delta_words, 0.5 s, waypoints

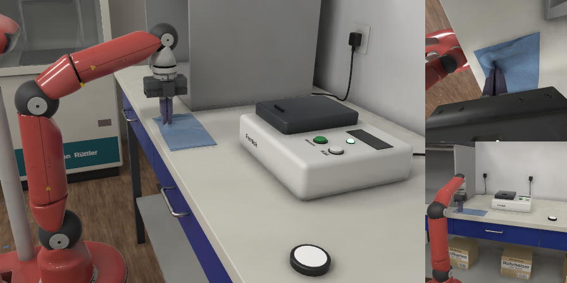R -127 401 1070, -1 100 -1, 95 1 32, 3. Camera 1315, 0 40 92, 100 0 0

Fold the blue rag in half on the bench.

R right 7 up 19 away 2 tipaway 1 tipright 1 open 1
